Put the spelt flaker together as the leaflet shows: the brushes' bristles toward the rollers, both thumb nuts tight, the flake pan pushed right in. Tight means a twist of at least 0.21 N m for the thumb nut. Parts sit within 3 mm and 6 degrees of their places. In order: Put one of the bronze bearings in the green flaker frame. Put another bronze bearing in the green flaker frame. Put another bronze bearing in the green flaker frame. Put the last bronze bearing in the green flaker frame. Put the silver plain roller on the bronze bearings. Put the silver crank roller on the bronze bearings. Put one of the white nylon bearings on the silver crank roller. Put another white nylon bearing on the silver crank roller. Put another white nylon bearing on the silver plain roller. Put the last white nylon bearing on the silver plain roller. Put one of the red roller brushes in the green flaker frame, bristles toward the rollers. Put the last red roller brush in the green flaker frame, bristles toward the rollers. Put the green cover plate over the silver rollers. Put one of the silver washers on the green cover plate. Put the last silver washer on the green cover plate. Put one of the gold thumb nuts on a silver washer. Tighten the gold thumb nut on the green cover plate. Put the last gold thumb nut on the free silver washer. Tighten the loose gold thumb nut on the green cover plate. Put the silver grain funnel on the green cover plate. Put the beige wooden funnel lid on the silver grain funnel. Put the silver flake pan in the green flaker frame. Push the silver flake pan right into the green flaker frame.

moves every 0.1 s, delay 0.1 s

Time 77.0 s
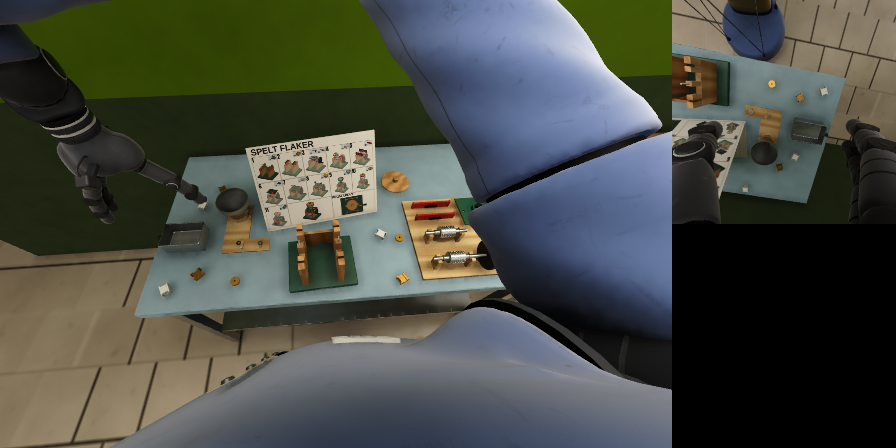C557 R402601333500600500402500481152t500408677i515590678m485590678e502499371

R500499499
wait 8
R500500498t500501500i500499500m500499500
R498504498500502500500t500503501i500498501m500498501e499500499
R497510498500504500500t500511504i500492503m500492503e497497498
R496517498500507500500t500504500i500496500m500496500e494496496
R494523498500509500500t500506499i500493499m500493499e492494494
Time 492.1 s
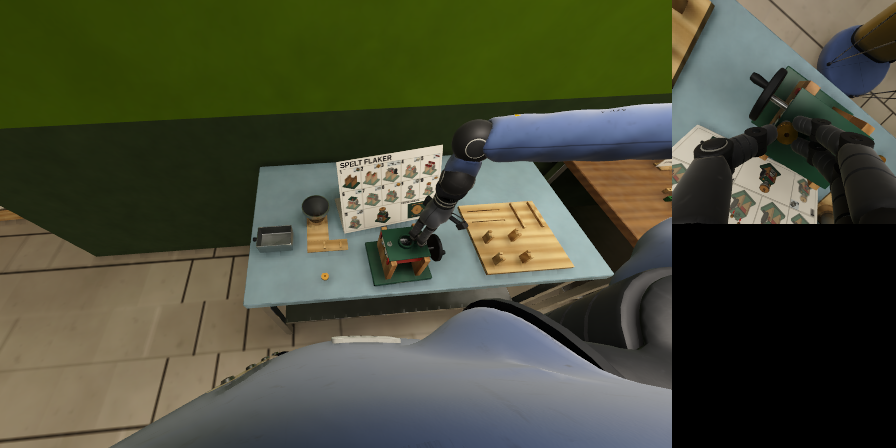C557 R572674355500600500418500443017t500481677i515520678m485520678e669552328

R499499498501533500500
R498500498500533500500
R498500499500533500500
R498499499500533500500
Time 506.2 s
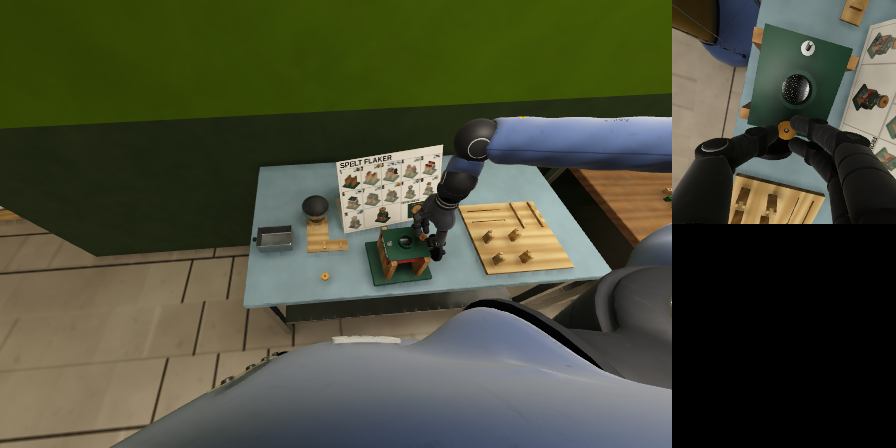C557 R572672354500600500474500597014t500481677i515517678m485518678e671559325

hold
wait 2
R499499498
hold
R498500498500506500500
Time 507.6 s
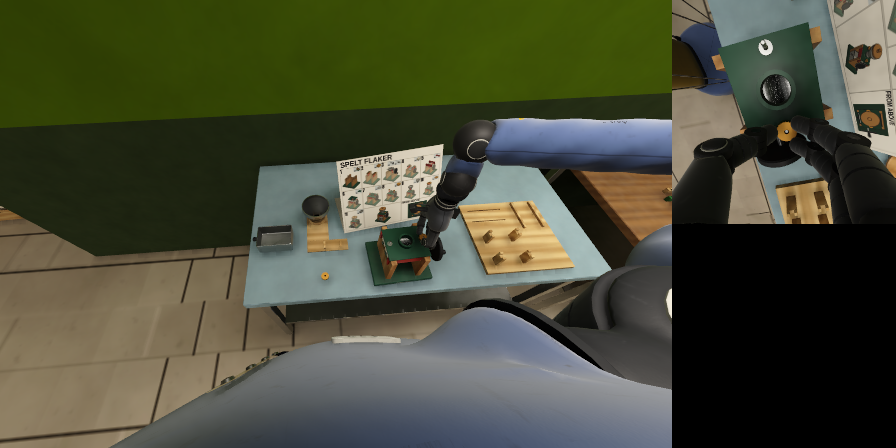C557 R572673354500600501519499598015t500481677i515518678m485518678e670561325

R499498499t500497500i500504500m500502500
R499497499500499500500m500503500
R499496498500492500500i500504500
R499495498500484499500i500501500e502495498
R500496499500473499500e502495498
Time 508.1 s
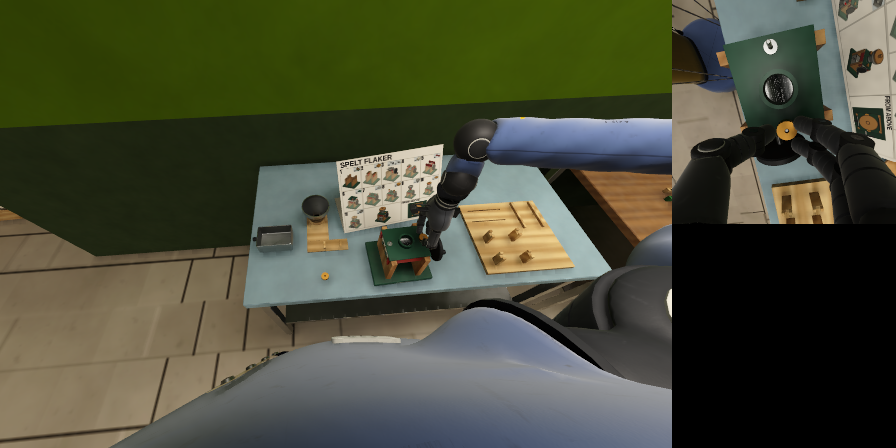C557 R572672353500600501511499599021t500478677i515522678m485521678e671561324

R500498499500464500500e503497496
R500500499499458500500e503500495
R500498500500455500500e502499495
R500498499500453500500e502498496
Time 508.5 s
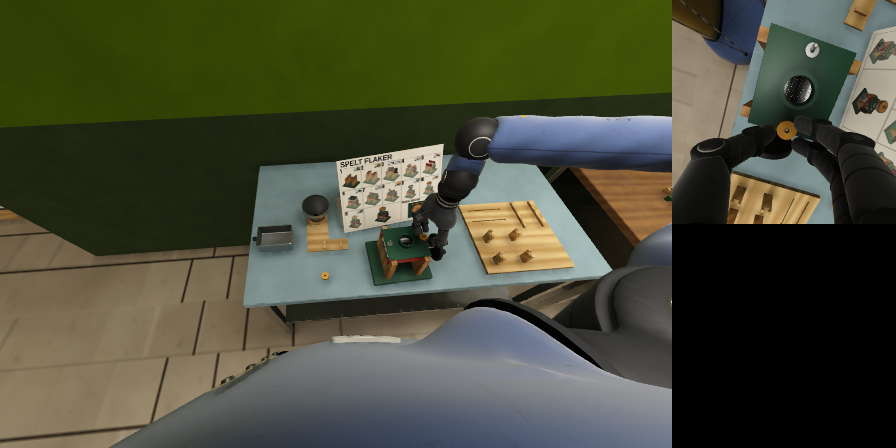C557 R572672354500600500457500590021t500478677i515521678m485521678e671561324

R500500498500453499500e502500497
R499498500500453499500e502499498
R499498500500453500500e501498497
R499499499500453500500e502500496
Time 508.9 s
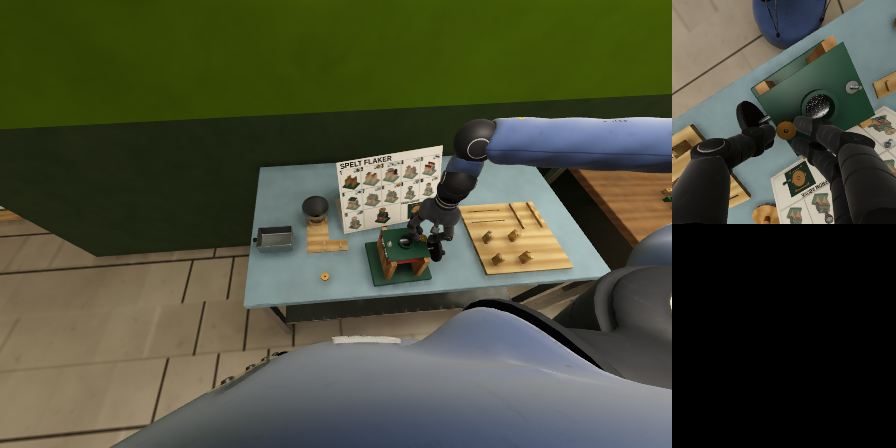C557 R572673354500600500409500540021t500478677i515521678m485521678e670560325

R500498500500453500500e502499496
R499499500500453500500e502499497
R499498500500453500500
R498498500500453499500
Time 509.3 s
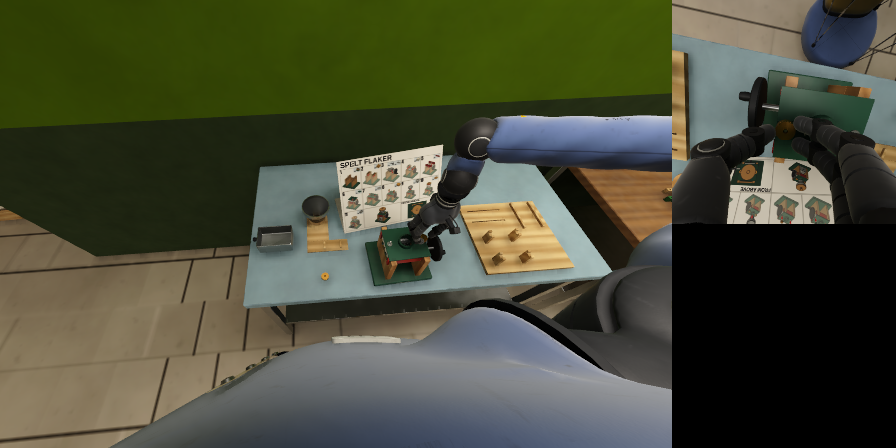C557 R572672354500600500404500471021t500478677i515521678m485521678e671559324

R498499499500453499500
R498499499500453500500
R498498499500453500500e504497496
R498498499500453500500e502496498
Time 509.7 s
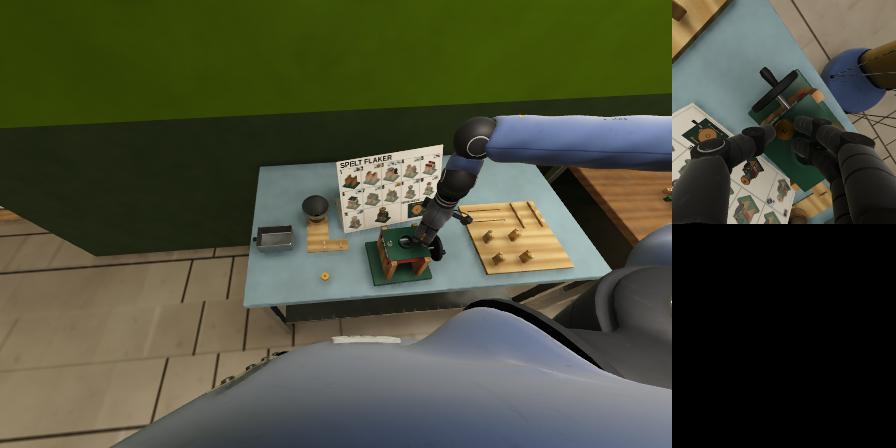C557 R572672354500600500446500416021t500478677i515521678m485521678e670560325

R498499499500453500500e501498498
R498499499500453500500e502499497
R498498499501453500500e501499497
R498498498501453500500e502500496
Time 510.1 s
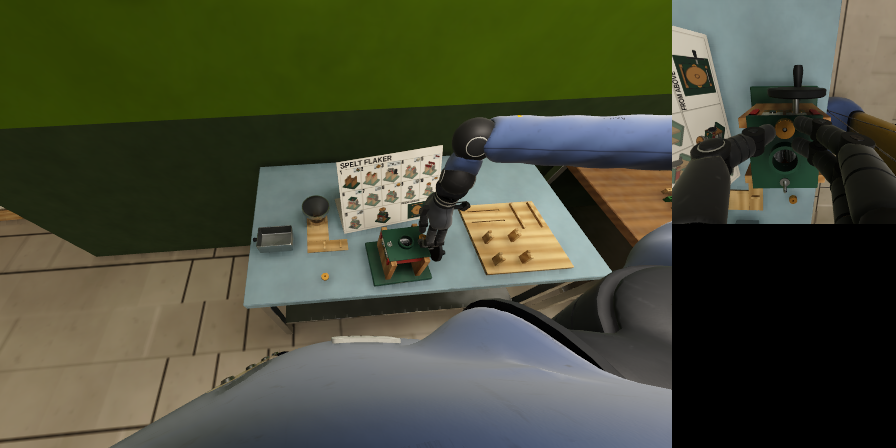C557 R572673355500600500514500401021t500478677i515521678m485521678e670559326

R499499498500453500500e502500496
R499499498500453499500e502499498
R498499498500453499500e502499499
R498498498500454500500t500503500i500496500m500496500e501500497
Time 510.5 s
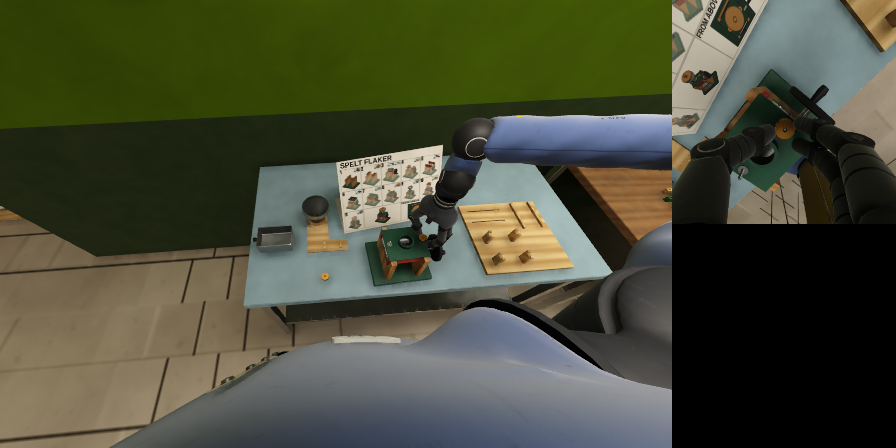C557 R571672354501600501575500434021t500478677i515521678m485521678e670559326

R499498498500454500500t500504499i500497499m500497499e503499495
R499499498500453500500t500503500i500497500m500497500e502499496
R499499498500453500500t500503499i500498499m500498499e502499496
R499499498500453500500t500500501i500499500m500499500
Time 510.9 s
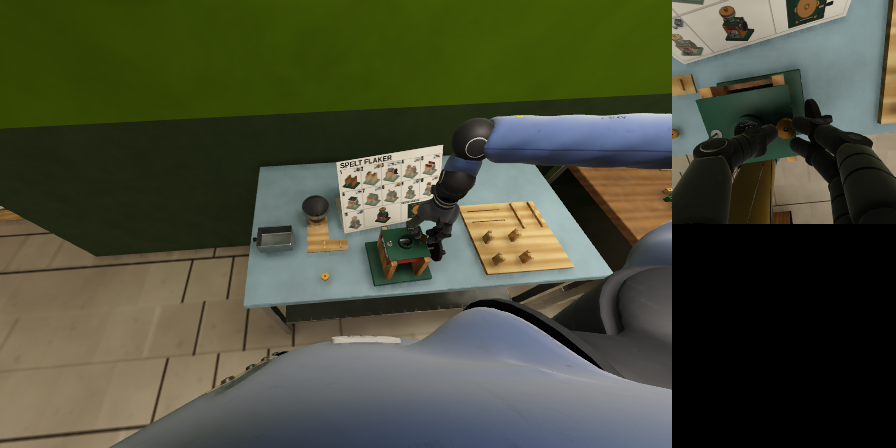C557 R571672354500600500600500498015t500481676i515518678m485518678e670559326

R499498497500454500500t500499500
R499498497500457500500t500499500
R500499498500464500500
R500501499500473499500
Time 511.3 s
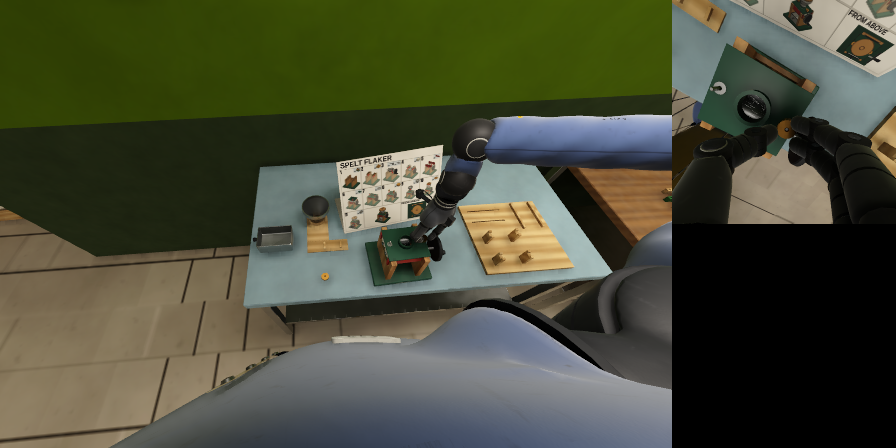C557 R571672354500600500580500560015t500481676i515518678m485518678e670559326

R499501499500483499500
R499500499500492500500e502497497
hold
hold
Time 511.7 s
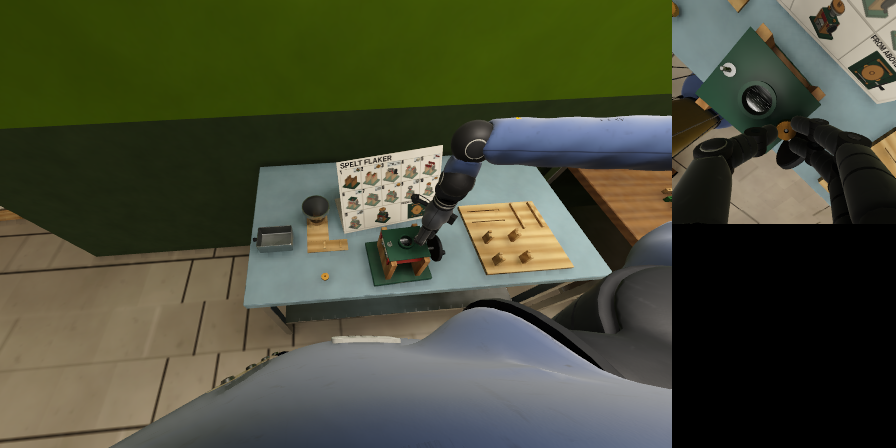C557 R571673354500600500565499576015t500481676i515518678m485518678e670559326

hold
hold
R498499498
R498500498500504500500
R498500499500511500500
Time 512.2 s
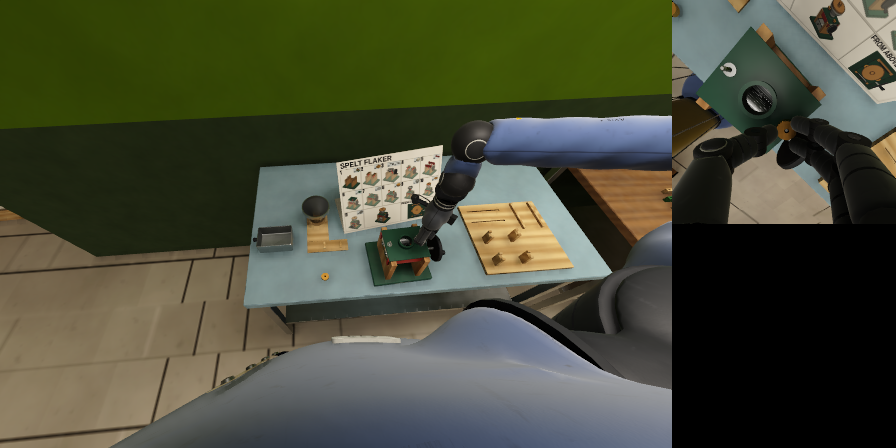C557 R571674354500600500566499575015t500481676i515518678m485518678e670559326

R498500499500519500500
R499500499500527500500
R499500499500531500500
R499499498500533500500i500501501
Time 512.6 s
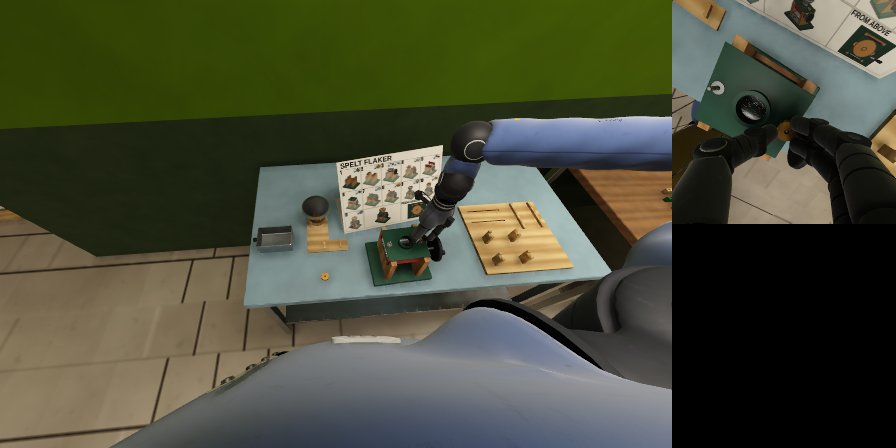C557 R571674354500600500586500551015t500481676i515517677m485518678e670560326

R499499498500533500500
R499500499500533500500
R499500499500533500500
R499500498500533500500
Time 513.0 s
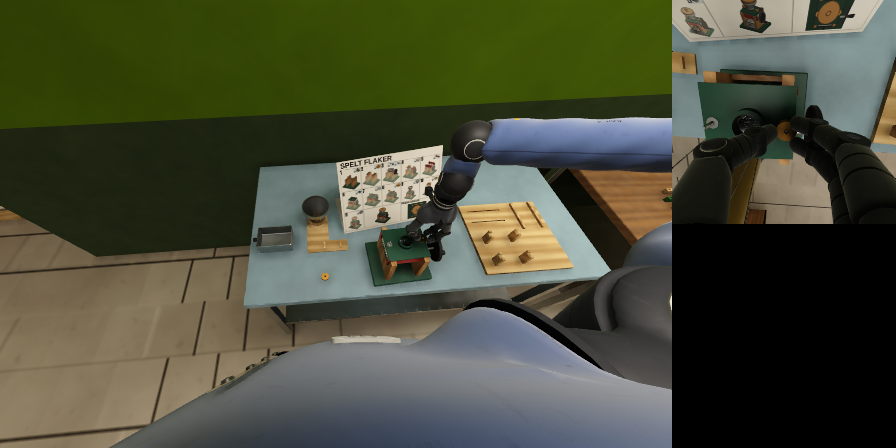C557 R571674354500600500600500504015t500481676i515517678m485518678e670561326

R499500498500533500500
R499499499500533500500
R499499499500533500500
R499500498500533500500i500502501
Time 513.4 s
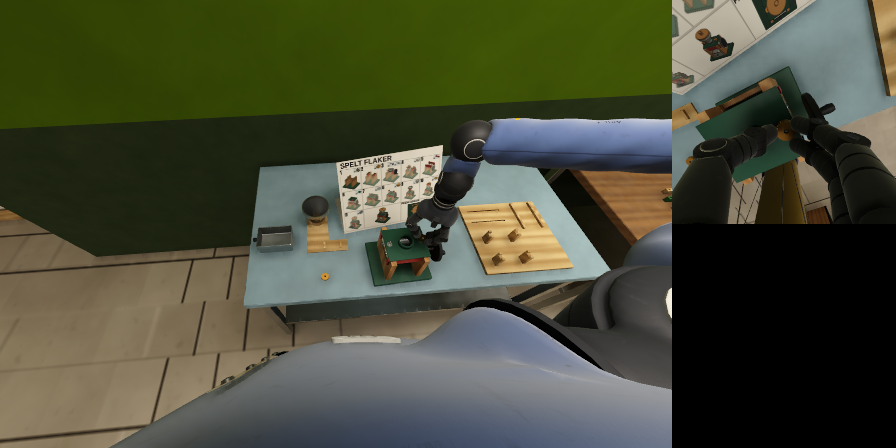C557 R571674355500600500590500456015t500480676i515517678m485518678e670562326

R499500498500533500500m500499500
R499500498500533500500
R499500498500533500500
R499499499501533500500
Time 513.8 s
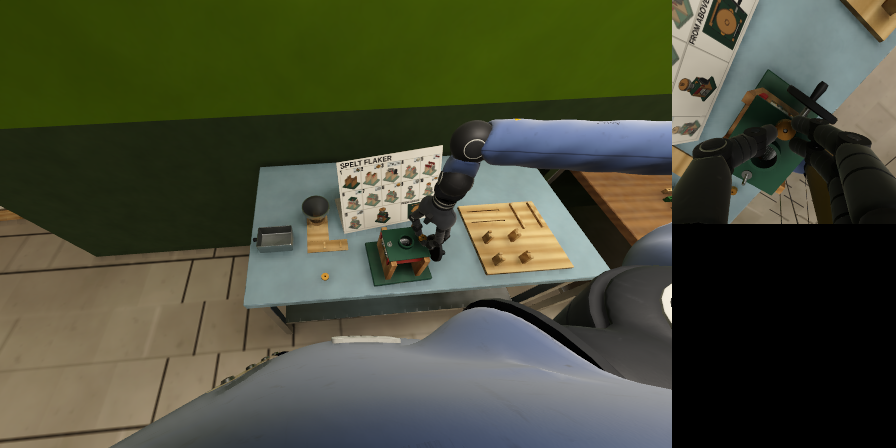C557 R571674354500600500558500419016t500480676i515519679m485518678e670562325

R500499499501533500500t500501500
R500500499500532500500
R500500499500533500500m500501500
R500499499500533500500t500502500i500499500
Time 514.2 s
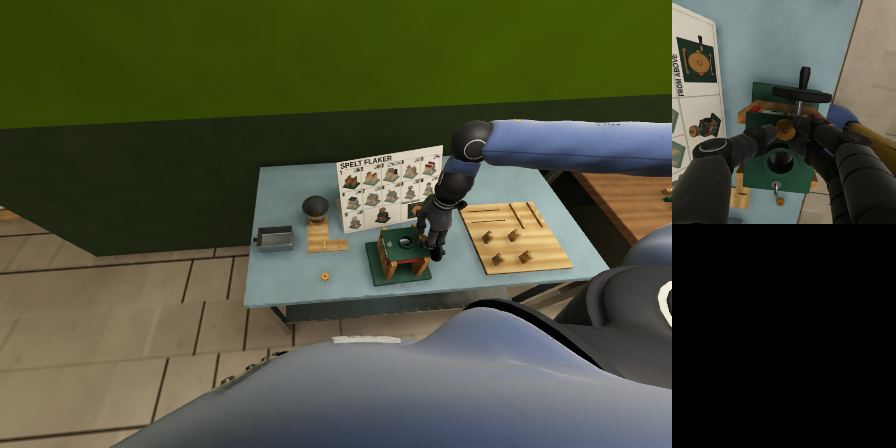C557 R571674355500600501512500401016t500480677i515519679m485517678e670563325

R500499498500532500500
R500500498500533500500
R500500498500533500500i500499499
R500500498500532500500t500503500i500499499
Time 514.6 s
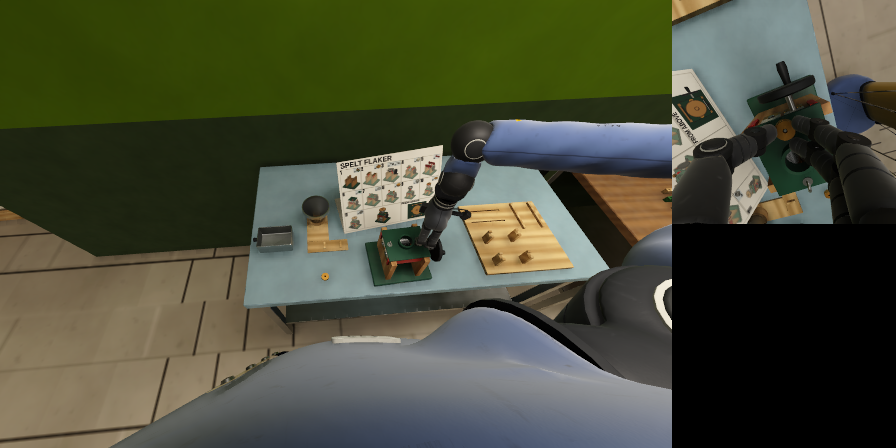C557 R572674355500600501463501407016t500480677i515519679m485518678e670564324

R500500497500532500500i500498499
R500500497500533500500
R500500497500533500500t500503499
R500500497500532500500
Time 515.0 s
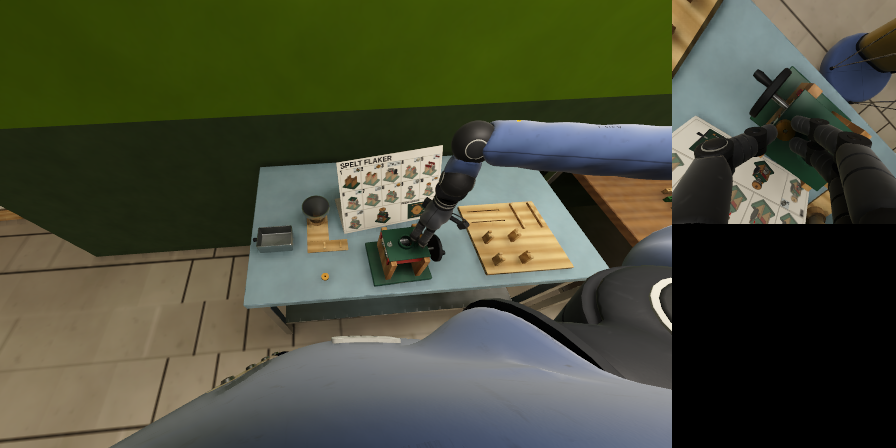C557 R572674355500600501424501435016t500480677i515518678m485518678e670565324

R499500497500532500500
R499499497500533501500
R499500497500533501500m500499500
R499500497500533500500t500503499
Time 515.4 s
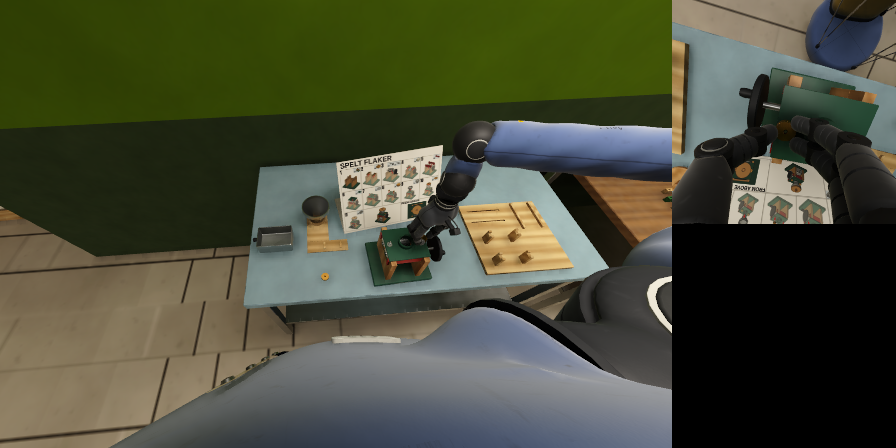C557 R572674354500600501402500480015t500481677i515518678m485519678e671565323

R498499497500532500500
R498500498500533500500
R498500498500533500500
R498499498500533500500t500502499i500501500
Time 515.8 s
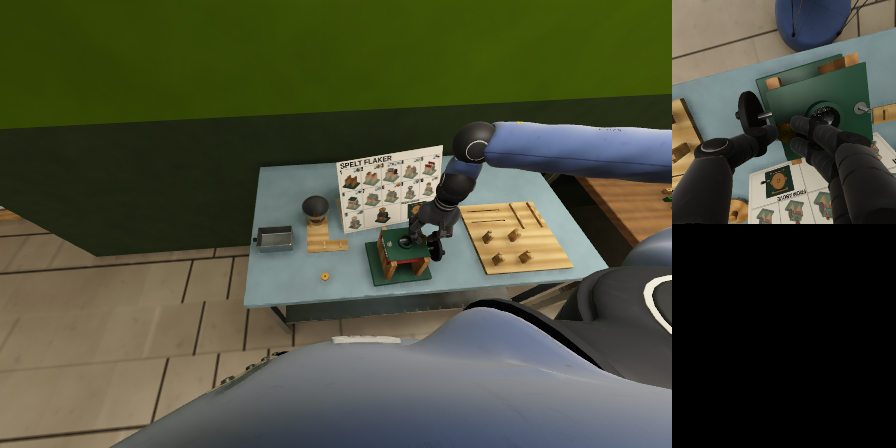C557 R572674354501600501404500528015t500481677i515517678m485519678e671566323

R498500498500533500500m500497500
R499500498500533500500m500497499
R499499498500532500500
R498500498500532500500m500496499
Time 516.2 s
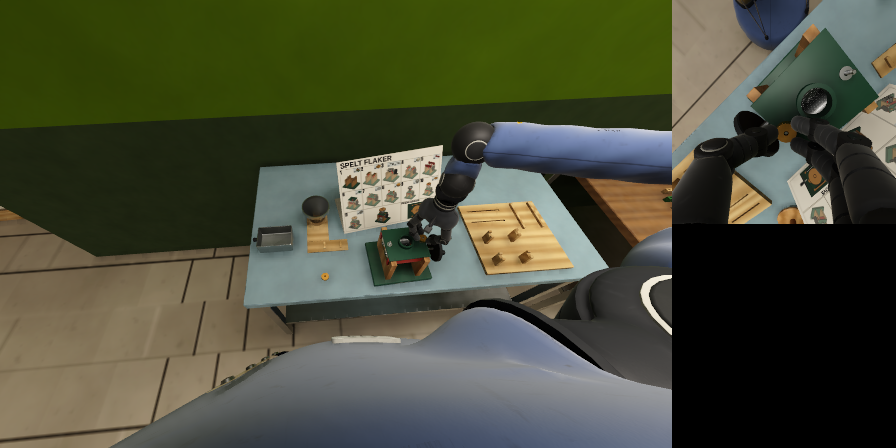C557 R572674354501600500429500570015t500481676i515518678m485520679e671567323

R498500499500533500500
R499499498501533500500m500495499
R499499498501533500500
R499500498500530500500
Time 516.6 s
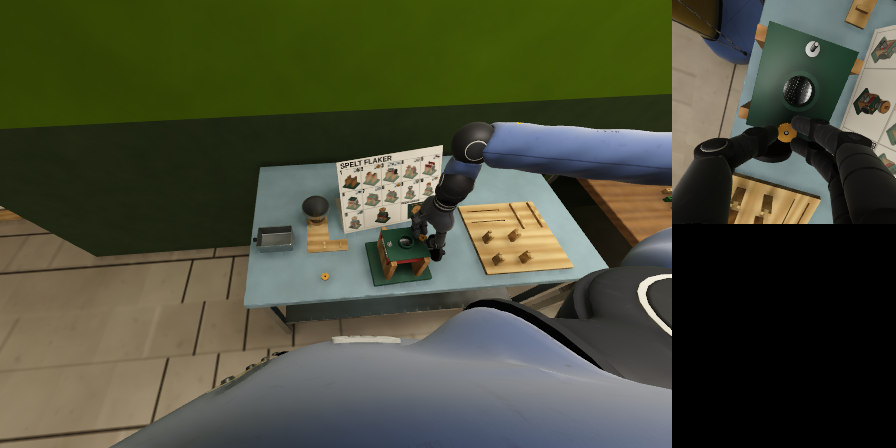C557 R572674353501600501471499596015t500481676i515518678m485520679e671568323

R498500498500525500500i500499500m500494498
R498500499500519500500t500501499
R499500499500510500500t500501500
Rt500501500m500494498
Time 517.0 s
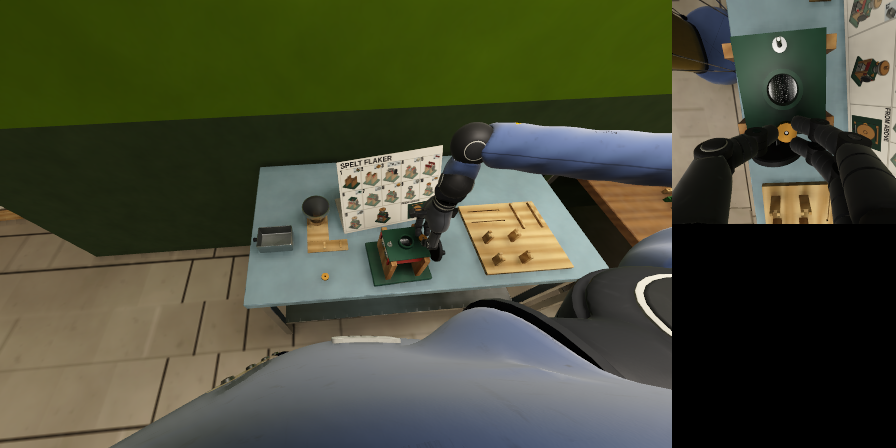C557 R572675354501600500505500600015t500481676i515518678m485519678e670569323

Rt500501500
Rm500494498
R499499498t500497500i500502500m500497498
R499498498t500496500i500503500
R499497498500497500500t500496500m500498498e505492497
R499496498500490500500i500503500m500498499e503486500
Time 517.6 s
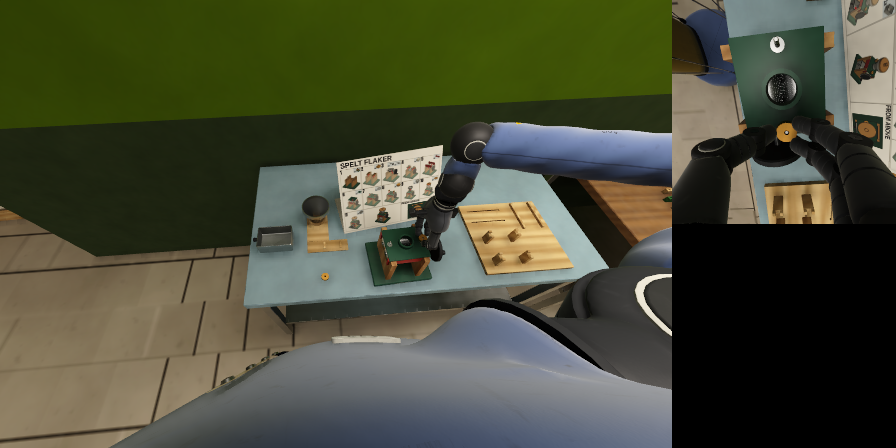C557 R572674353501600500505500600019t500478676i515520678m485519677e670569323

R499496499500483500500e503484500
R499497499500475500500i500501500m500500501e503488499
R500498499500470500500t500501500i500499500m500502501e503494497
R500498499500464500500i500499500m500503501e503498495
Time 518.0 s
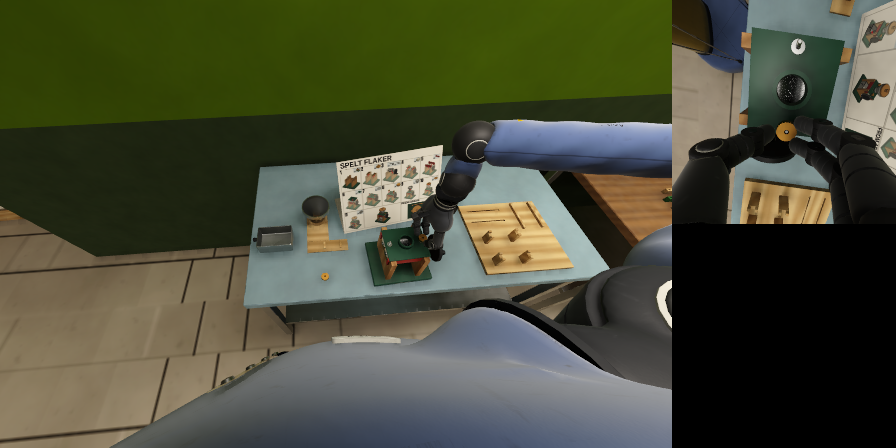C557 R572673353500600501475499597021t500477676i515522678m485518677e670563324

R500498499500458500500m500503501e503498495
R500499499500454500500e502498496
R499499500500452499500e502500497
R499498500500452499500e501499498
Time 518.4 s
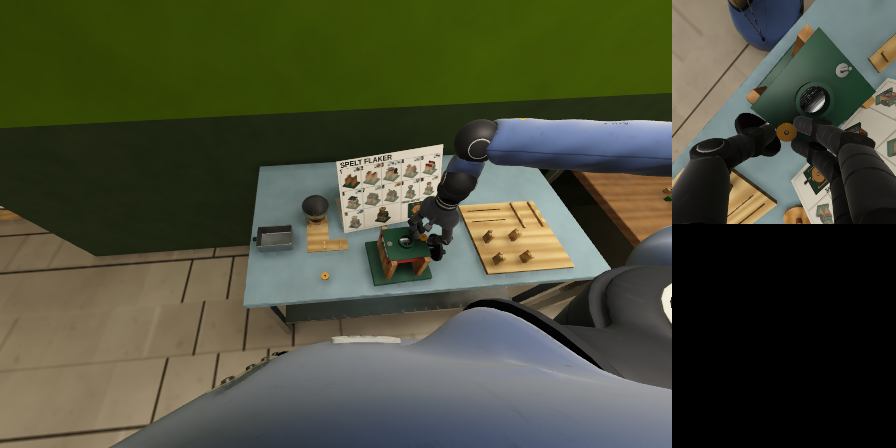C557 R572673354500600501422500563021t500478676i515521678m485521678e671562324

R499499500500453499500e502498498
R499499500500453500500
R499498500500452500500
R499499499500453499500
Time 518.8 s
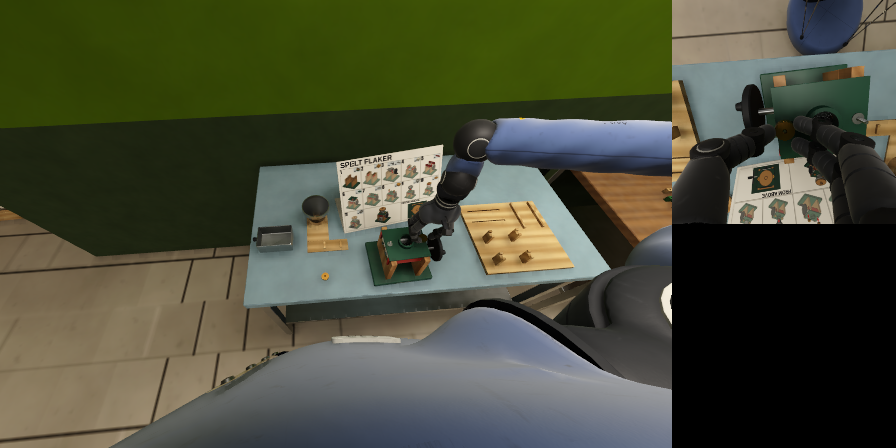C557 R572673354500600501400500497021t500478676i515521678m485521678e671562324

R499498499500453499500
R498498500500453500500e502497497
R498499500500452500500e501496498
R498499499500453499500
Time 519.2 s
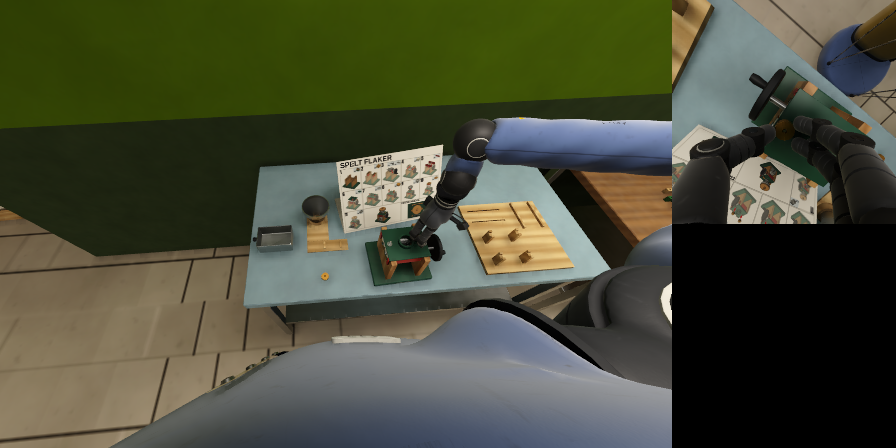C557 R572673355500600501426500432021t500478676i515521678m485521678e671562324

R499498499500452499500
R498498499500453500500
R498499499500453500500
R498499498500453500500e501497498
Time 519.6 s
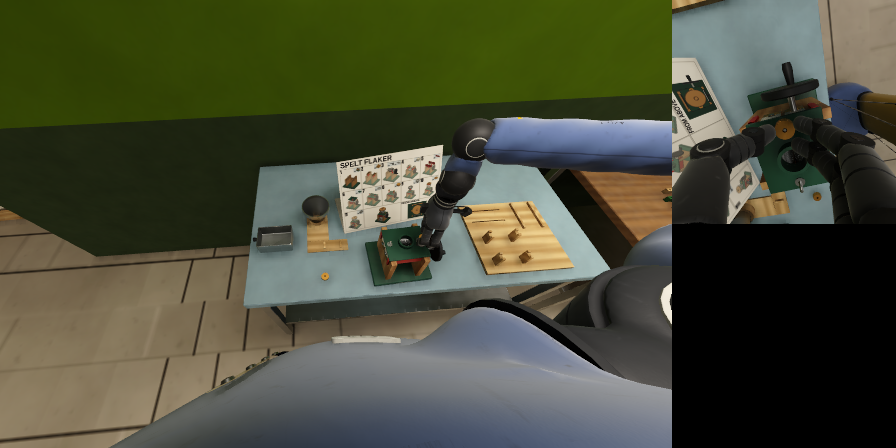C557 R572673355500600500489500401021t500478676i515521678m485521678e670562325

R498499498500453500500
R498498499500453500500
R498499498500453499500
R498498498500453499500
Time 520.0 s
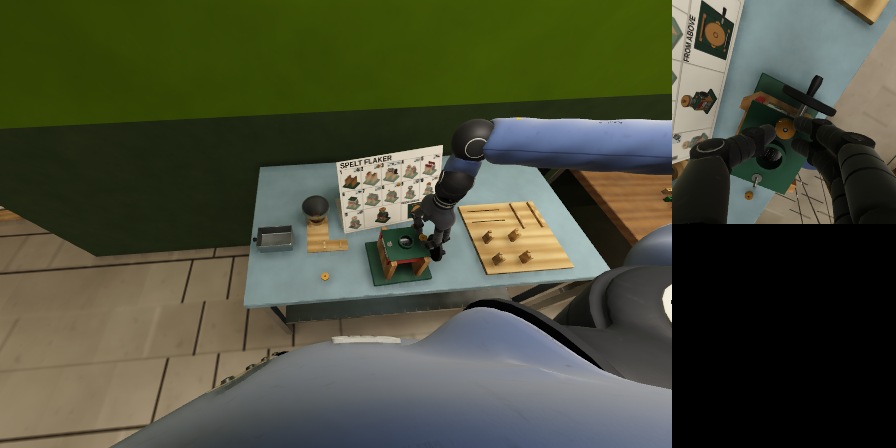C557 R571673355500600500557500418021t500478676i515521678m485521678e670562325

R499498498500452500500t500501500i500499500m500498500e502497497
R499498498500452500500e503496496
R499499497500453500500t500500501m500499500e503498496
R499499497500453500500t500501500i500499500m500499500e503498496
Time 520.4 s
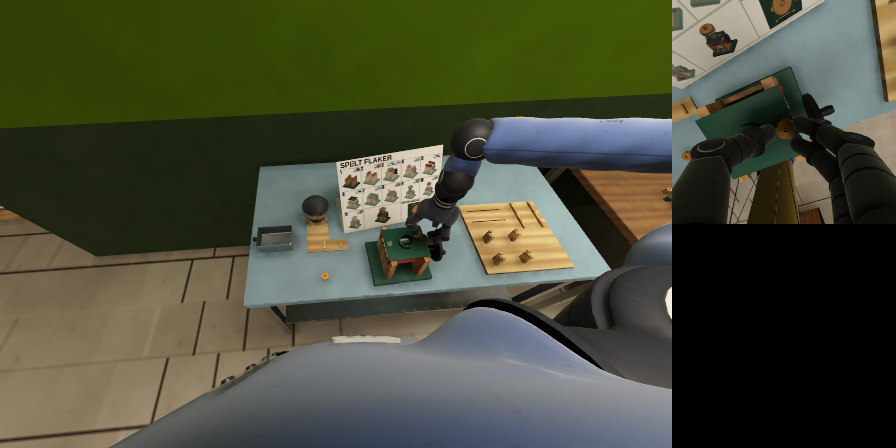C557 R571673354500600500597500475019t500479676i515520678m485519678e670562326

R499499498500453500500t500504499i500497499m500496499e502499496
R499498498500454500500t500502500i500499500m500499500
R499499498500457500500t500504499i500497499m500497499
R500499498500463500500t500499500i500501500m500500501
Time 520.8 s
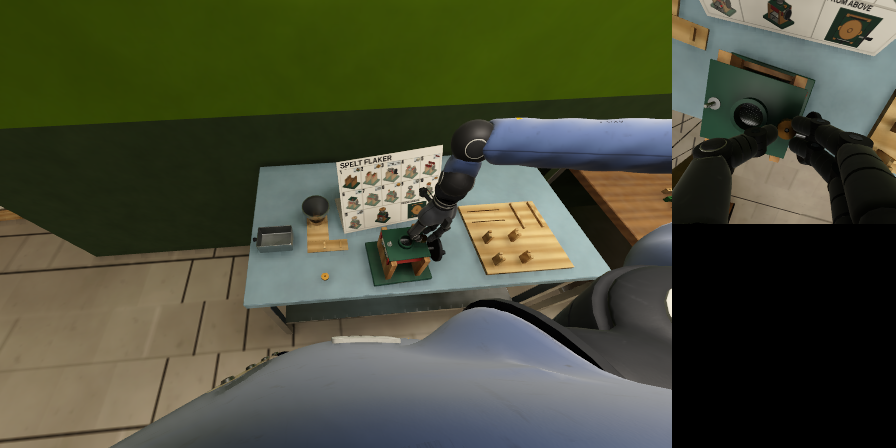C557 R571673354500600500590500543015t500481676i515519677m485517678e670561325

R500500498500471500500t500499500i500499500e502493498
R499501498500481500500t500499501i500500501e500489501
R499499499500492499500m500501500
R499499499500498500500
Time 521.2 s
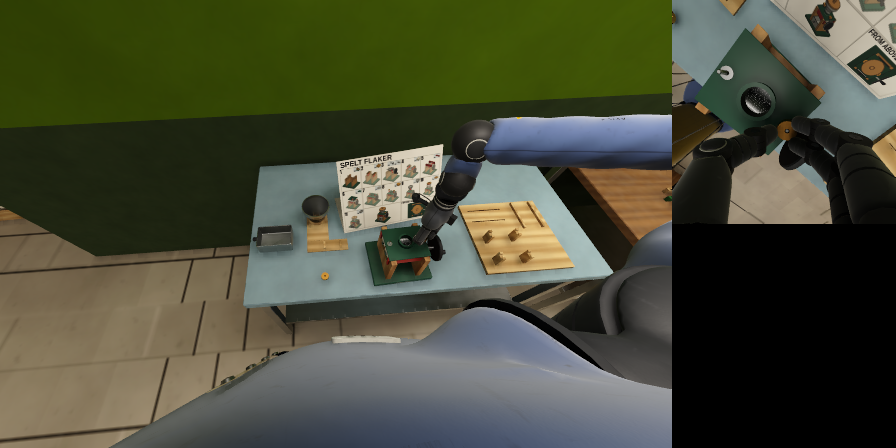C557 R571673354500600500568499573015t500480676i515519678m485517678e670559326

Ri500499500
hold
Ri500498500m500501500
R498499499
R498500500500503500500
